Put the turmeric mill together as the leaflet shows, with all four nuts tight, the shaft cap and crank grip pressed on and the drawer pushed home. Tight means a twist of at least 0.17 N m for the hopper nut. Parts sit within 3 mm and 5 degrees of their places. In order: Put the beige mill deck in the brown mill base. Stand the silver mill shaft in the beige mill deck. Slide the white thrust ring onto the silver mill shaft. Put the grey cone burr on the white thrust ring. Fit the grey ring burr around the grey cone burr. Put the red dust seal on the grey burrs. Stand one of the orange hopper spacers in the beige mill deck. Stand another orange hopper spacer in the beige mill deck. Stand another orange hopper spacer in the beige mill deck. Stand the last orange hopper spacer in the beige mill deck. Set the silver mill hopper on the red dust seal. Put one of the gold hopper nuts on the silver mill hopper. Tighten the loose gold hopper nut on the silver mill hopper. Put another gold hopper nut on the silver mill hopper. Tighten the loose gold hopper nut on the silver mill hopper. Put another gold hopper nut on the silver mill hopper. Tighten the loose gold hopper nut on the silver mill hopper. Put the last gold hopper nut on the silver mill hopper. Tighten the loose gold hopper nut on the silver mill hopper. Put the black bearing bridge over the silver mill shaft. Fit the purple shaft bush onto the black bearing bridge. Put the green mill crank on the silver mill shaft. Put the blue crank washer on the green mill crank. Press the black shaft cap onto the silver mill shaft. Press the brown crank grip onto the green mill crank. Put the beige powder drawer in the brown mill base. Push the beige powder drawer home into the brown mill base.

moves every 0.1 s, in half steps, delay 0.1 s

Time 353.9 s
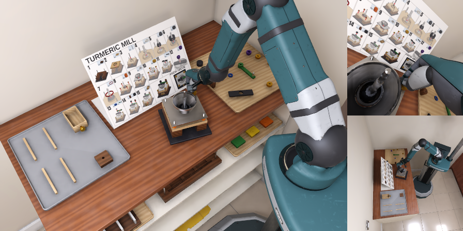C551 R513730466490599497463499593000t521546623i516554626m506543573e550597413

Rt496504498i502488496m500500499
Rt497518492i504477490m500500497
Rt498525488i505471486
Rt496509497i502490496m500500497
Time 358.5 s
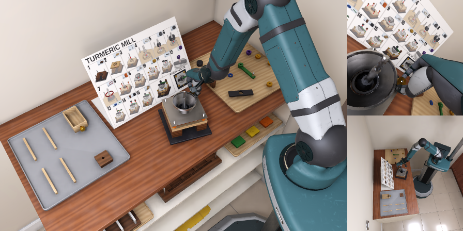C551 R517731467500600500452500588009t515529624i516563625m507543572e551597413

Rt501514496m500500497
Rm500500497
Rm500500497
Rm500500497
hold
Rm500500497
hold
Rm500500497
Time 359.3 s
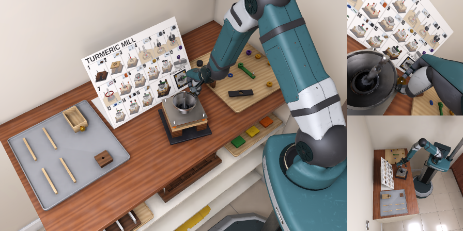C551 R517731467500600500452500588009t516529624i515563625m507544565e551597413

hold
hold
Rm500501499
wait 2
Rt501508498i502492498m500499502
Rt500496500i500504500m500499503
Rt498495500i501505500m500499503
Rt493497500i506503500m500500503
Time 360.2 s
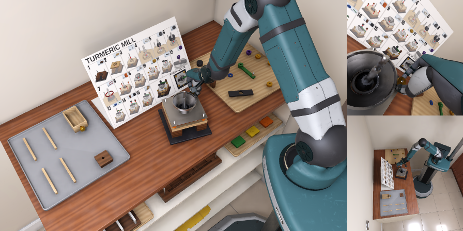C551 R517731467500600500452500588011t516528624i516565625m507544565e551597413

Rt488502500i512498500
Rt486506500i514494500m500500502
Rt490508500i509493500m500500502
Rt499510500i501491499
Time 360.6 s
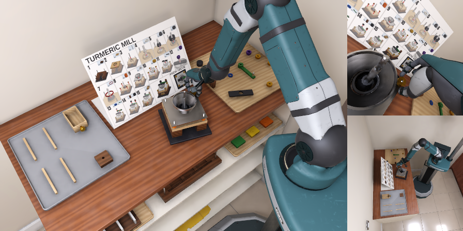C551 R517731467500600500452500588010t502529624i529563625m507544568e551597413

Rt508514498i494486496
Rt512516497i492484494m500500501
Rt514510499i494487496
Rt514509498i494488495
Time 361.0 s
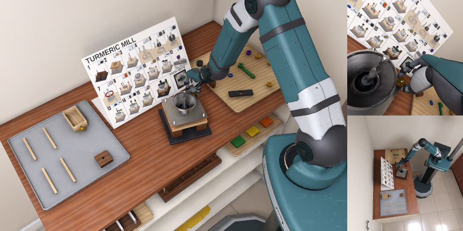C551 R517731467500600500452500588000t503536624i528558625m507543569e551597413

Ri494487495
Rt514511497i493487494m500500501
Rt514512496i493487494
Rt515513496i493487494
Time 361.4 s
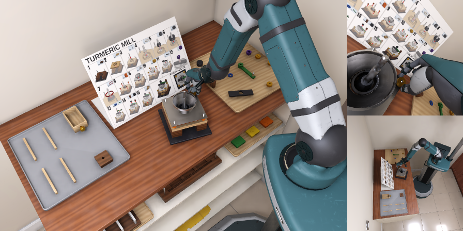C551 R516731468500600500452500588002t504534623i524560625m507543570e551597413

Rt516513495
Rt516514495i496485494
hold
Rt511495501i498503500
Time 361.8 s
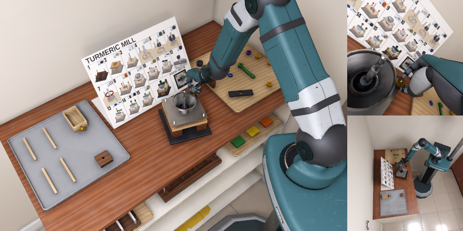C551 R517731468500600500452500588003t506534622i516561625m507543570e551597413

Rt510492501i500506500
Rt508492501i500506500
Rt499497500i504503500
Rt490500500i509499500
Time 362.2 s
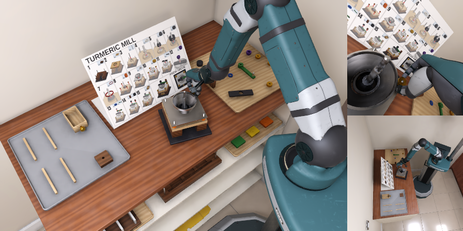C551 R516731467500600500452500587015t515525624i516567625m507544571e551597413

Rt486505500i513495500
Rt487507500i512493500
Rt495509500i505492499
Rt505513499i497488497
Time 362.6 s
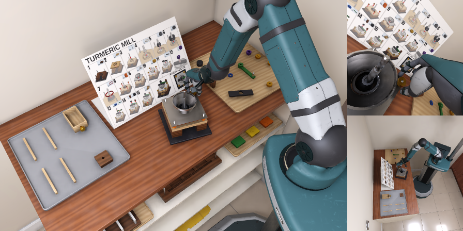C551 R516731467500600500452500588006t500531624i530561625m507544571e551597413

Rt512516498i492484495
Rt514510499i493487496
hold
Rt514510498i494488495
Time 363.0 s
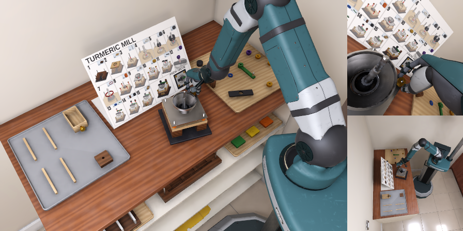C551 R517731468500600500452500588001t503535624i527558625m507544571e551597413

Rt514511497i494487494
Rt514511496i493487494
Rt515512496
Rt516513495i495486494
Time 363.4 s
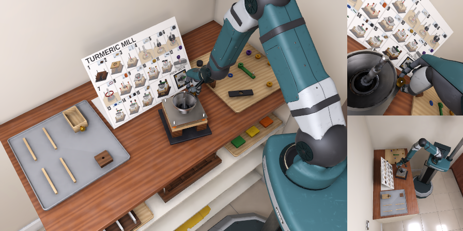C551 R516731468500600500452500588003t504534623i522560625m507544571e551597413

Ri496486494
hold
Rt512514496
Rt511506498i501492497
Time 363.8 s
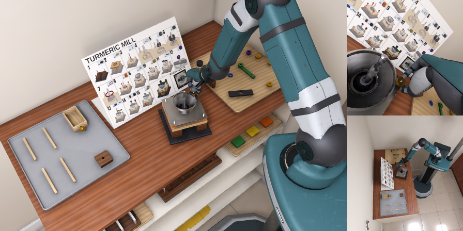C551 R517731468500600500452500588003t506534622i516561625m507544571e551597413

Rt510495501i500503500
Rt510491501i500507500
hold
hold
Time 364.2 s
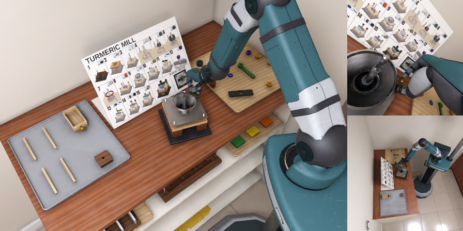C551 R516731467500600500452500587014t515526623i516567625m507544571e551597413

hold
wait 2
Rt500500501m500500502
Rt500501501i500500501m499500502
Rt500499501i500502501m499500502
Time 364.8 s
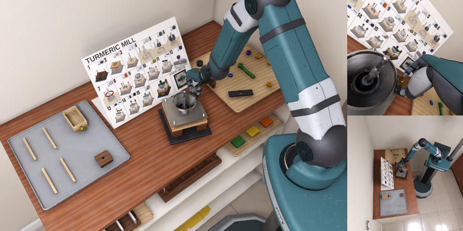C551 R517731467500600500452500588016t516525624i516568625m506543572e551597413

Rm499500502
Rm500500502
R500502500
hold
R500502500
Ri499500500
R500502500
hold
R500504500
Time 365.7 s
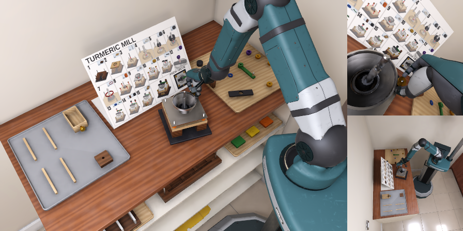C551 R517731467500600500452500588019t515523624i515571626m506543574e551598413

hold
hold
R500506500
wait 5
R500504500
R500502500
R501500502
hold
R501498502
R500498500
hold
hold
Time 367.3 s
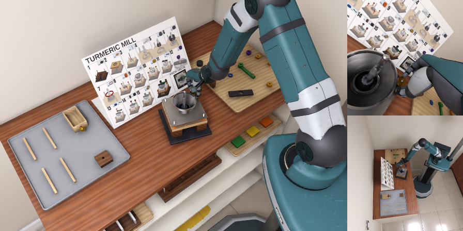C551 R517731467500600500452500588018t515523624i515570626m506543574e551597413

Rt499505500i500494500
hold
Rt500505500i501494500
Rt500505500i500494500
Rt500501500i500498500
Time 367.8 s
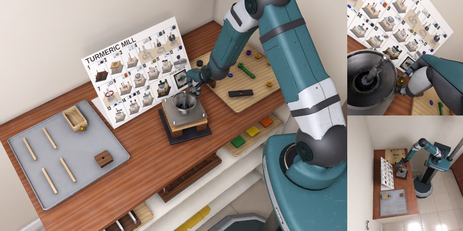C551 R517731467500600500452500588012t515528625i515565626m506543574e551597413

Rt501506498i501493498m500500499
Rt501512497i502488496m500500497
Rt502516495i503484494
Rm500500497
Rt501516496i502484495m500500497
Ri502484495m500500497
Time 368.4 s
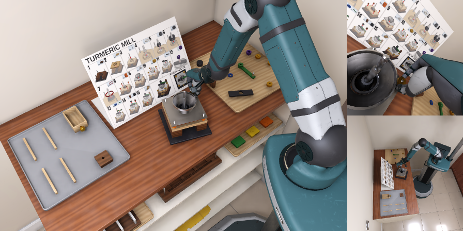C551 R517731467500600500452500588009t516529624i516563625m506544570e551597413

Rm500500497
hold
Rt501516495m500500497
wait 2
Rm500500497
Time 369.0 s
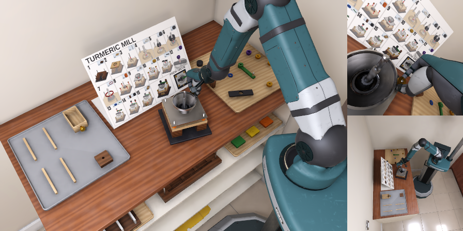C551 R517731467500600500452500588009t515530624i515563625m506544566e551597413

hold
hold
Rm500501499
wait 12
R500500500499504503500
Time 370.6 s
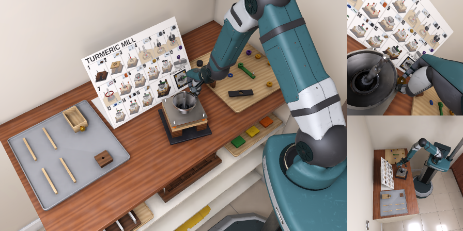C551 R517731467500600500452500588009t515530624i515563625m507545563e551597413

R500500500496510506500
R501500502497512508500
R501500502497512508500
hold
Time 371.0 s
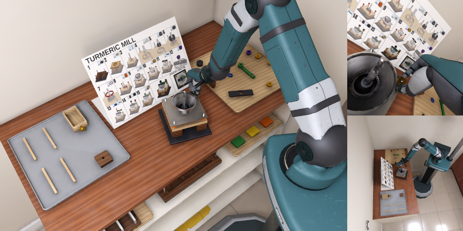C551 R517731467496600498458500591009t515529624i515562625m507545563e551598413

hold
hold
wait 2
R503498501499506503500
R503498501496510506500
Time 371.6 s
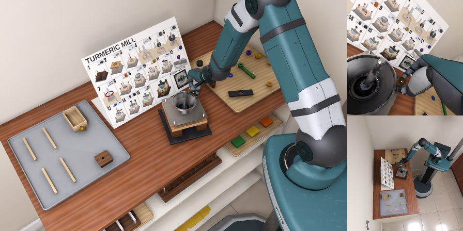C551 R517731467494600498460500592009t514529624i515562625m507545563e551597414

R503500501497512508500t504516495
R503500501497512508500
R503500501497512508500
R503500501497514508500
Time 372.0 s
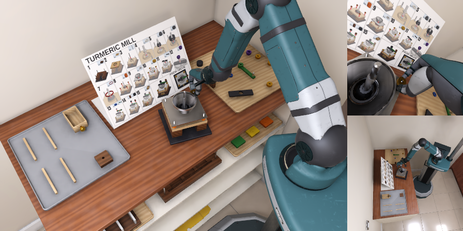C551 R517731467488599496468500595009t514529624i515562625m507545563e551598414

R503500501498510505500
R503500501499504503500
hold
hold
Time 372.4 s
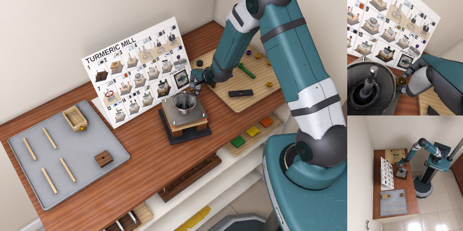C551 R517731468485599496473500596009t514529624i515562625m507545563e552598414

Rt506516495
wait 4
Rt507516495i502485495
R503498501
hold
hold
R503500501499506503500
R503500501499510507500
R503500501498512510500
R503500501497512508500
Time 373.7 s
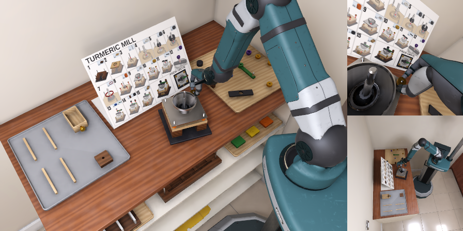C551 R517731467481598496477500597009t514529624i515562625m507545563e552598414

R503500501498508505500
Rt508516495
hold
hold
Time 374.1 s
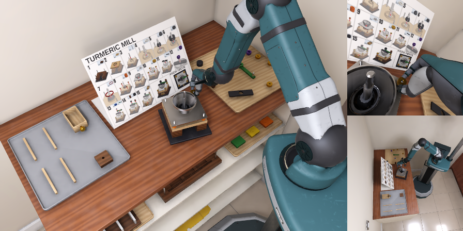C551 R517731467478597496481500598009t515529624i515562625m507545563e552598414

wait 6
Rt508520494i503482494
Rt508521493i503481493
hold
hold
hold
hold
R503500501499504503500
R504500500498508505500
R504500500499510507500
R504500500499510507500
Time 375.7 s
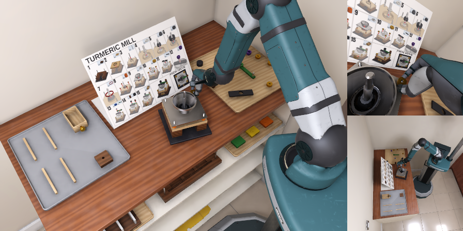C551 R517731467474597496485500599009t514529624i515562625m507545563e552598415

R504500500498508505500
hold
hold
hold
hold
hold
hold
hold
Rt509520493
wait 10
Rt510520494
hold
Rt507514496i502486496
Rt502504499i500496499
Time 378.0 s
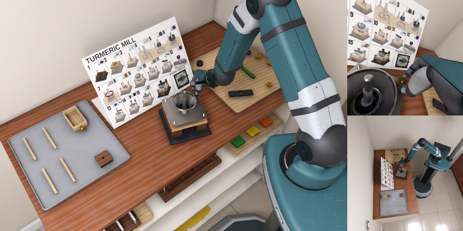C551 R517731467472596496488500599010t514529624i515564626m507545563e552598415

Rt500499500i500501500
Rt500497500i500503500
R504500503t500495500i500506500
Rt501494500i500507500m500499505
Rm500500506
Rm500501507
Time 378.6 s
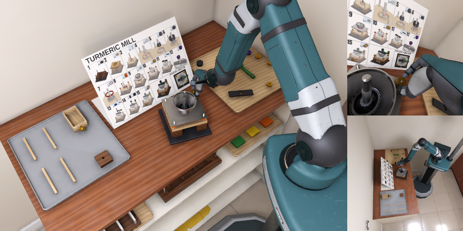C551 R517731468472596496489500599018t515524624i515570626m507544565e552598415

Rm500500506
R500498500m500499505
hold
hold
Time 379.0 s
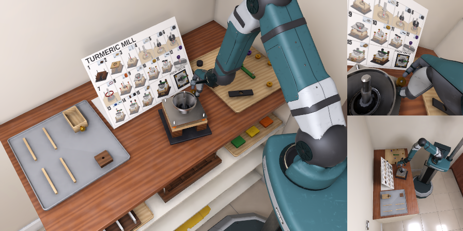C551 R517731468472596497489500599020t515522624i515572626m507544573e552598415

Rm500500501
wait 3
R497500499
hold
R500500500
hold
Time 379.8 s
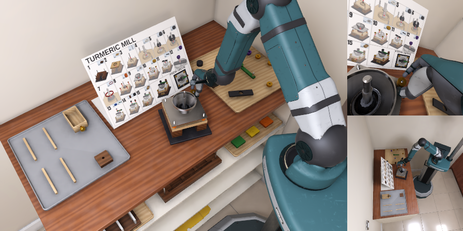C551 R517731468472596496489500599020t515522624i515572626m507543574e552598415

R500498500
R500490500
R503480501
R506468504
R512462507501500497500
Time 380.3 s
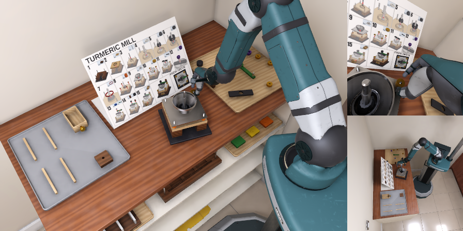C551 R517727468472596497489500599020t515522624i515572626m507543574e553595413

R522464514503496492500
R531472522503492487500
R539478530504490485500
R548484534505490482500
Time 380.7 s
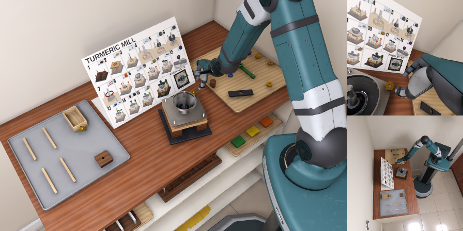C551 R524721472480598498484499599020t515522624i515572626m507543574e558591410

R561492541506490481500
R570502550506492481500
R578510555507496483500
R581512556507496483500
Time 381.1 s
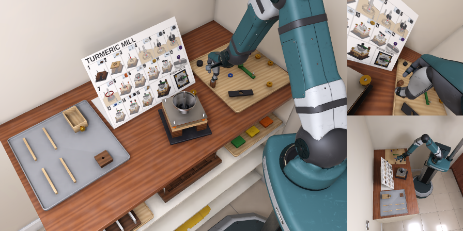C551 R538721482493600501478497598020t515522624i515572626m507543574e564592414

R581514556507496483500
R583514555507496483500
R585514554506494481500
R583514555505494482500
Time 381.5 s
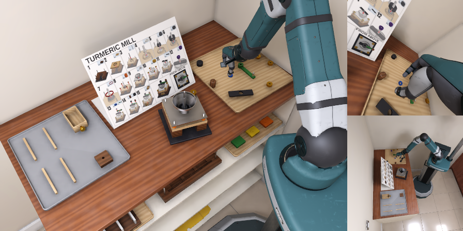C551 R555724494506600506474496597020t515522624i515572626m507543574e571596420

R584516557505494482500
R585516558505494482500
R582514558505492482500
R581514556505492482500
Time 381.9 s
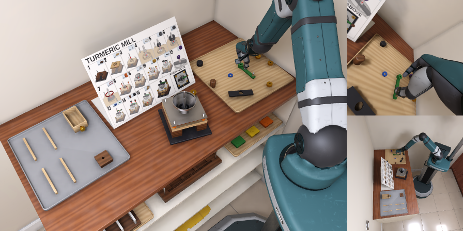C551 R573727507519598509469497595020t515522624i515572626m507543574e579603425

R583516555505492482500
R582520553505492482500
R578526553506492481500
R573528549507492483500t500499501i500501500
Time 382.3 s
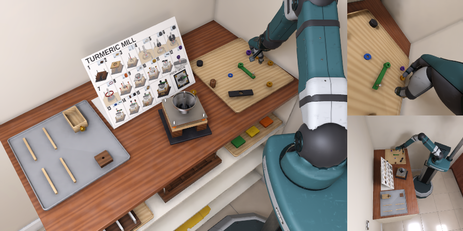C551 R590731519531594513463499593020t515522624i515572626m507543574e586612431

R566526543507494483500
R559524538506494486500t500499500
R549524532505496488500
R540524527505496491500
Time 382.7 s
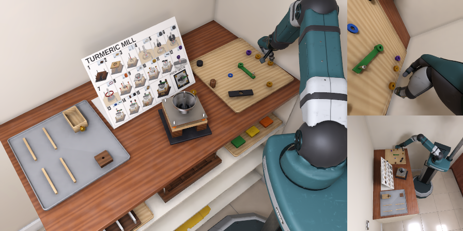C551 R603737527540590518459499591022t515521624i515573626m507543574e591622434

R527526518504498494500
R514526511
R507520505
R503512501
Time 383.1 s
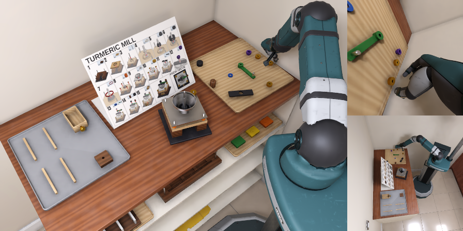C551 R607742530542589520459499591022t515521624i515573626m507543574e593628436

hold
R500502500
hold
hold
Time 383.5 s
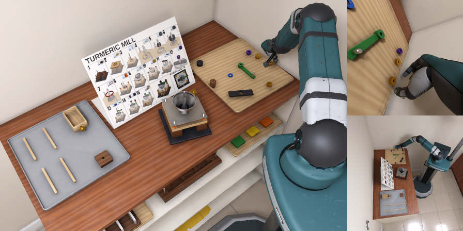C551 R607742530542588520459499591022t515521624i515573626m507543574e593629436

Rt500501500i500499500
R500502500501498497500
R501506502502494495500
R499510503503492492500
R499512503503492492500i500499500
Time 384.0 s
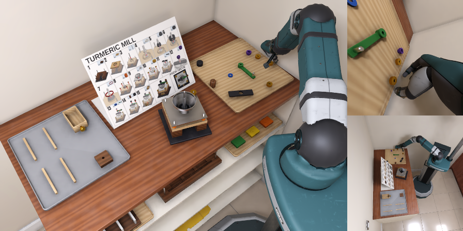C551 R607744531545587522455500590021t515522624i515572626m507543574e593630437

R499512503503492492500t500503500i500496499
R499510503502494495500t501507499i501492498m500500498
R499510503501496497500t500501500i500499500m500500501
R500510500
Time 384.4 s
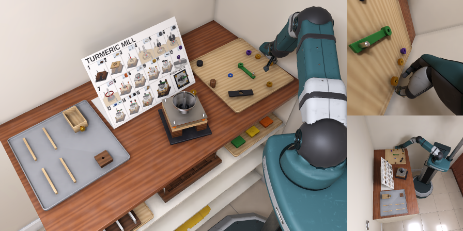C551 R607746532547584525452501588014t516526624i516567624m507543573e593632437

R500510500i499504501
R500510500
R500510500
R500510500
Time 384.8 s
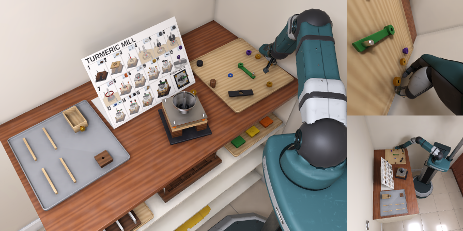C551 R607748532547584526452501587019t515523624i515571625m507543575e593634438

R500510500
R499510498
R499508498
R500506500
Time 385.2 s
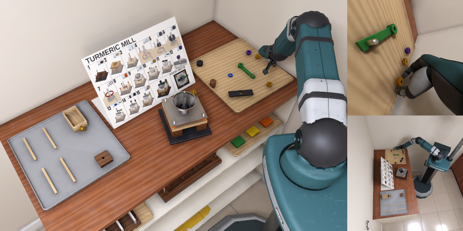C551 R607750531547584526452501587019t515523624i515571625m507543575e593636438

hold
hold
R500502500
hold
R500502500
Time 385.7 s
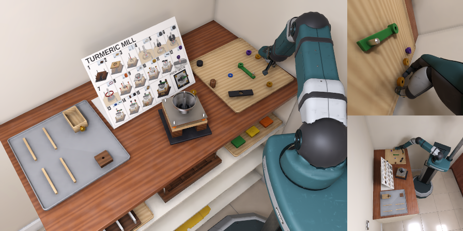C551 R607751532547584526452501587019t515523624i515571625m507543575e593637438

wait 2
Rt500501500i500498500
Rt500505500i500495500
Ri500495500
Ri500494500
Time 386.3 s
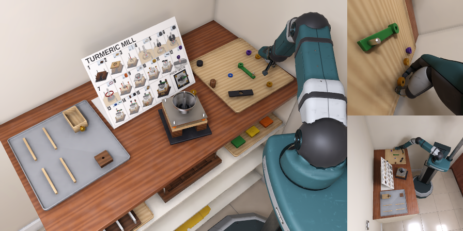C551 R607751532547584526452501587014t515527624i515567626m507543575e593637438

Rt499504500i500494500
Rt500501500i500497500
Rt500503499i500496499m500500499
Rt501507498i501493497m500500497
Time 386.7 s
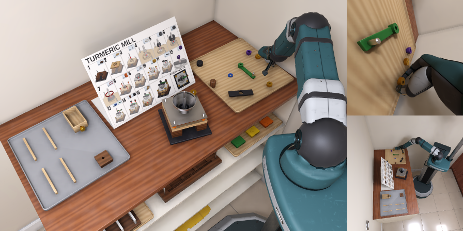C551 R607751532547584526452501587012t515527624i515564626m507543575e593637438

Rt501509498i501491497
Rt501510498m500500497
Ri501492498m500500497
Rm500500497
Rm500500497
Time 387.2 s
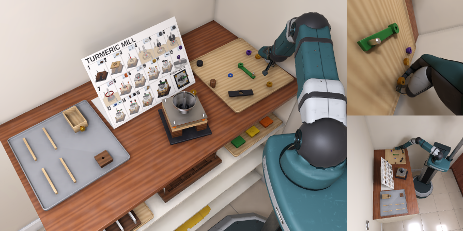C551 R607751532547584526452501587010t515529624i515563625m507544569e593637438

hold
Rm500500497
hold
Rm500500497
R499498498
R498494496m500500497
R496490497
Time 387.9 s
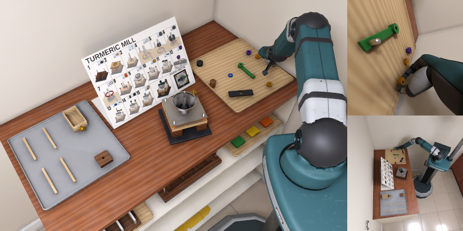C551 R607751531547584526452501587010t515529624i515563625m507544565e593636438

R496484496
R493478495500498500500m500501499
R489474492
R486474489500498500500
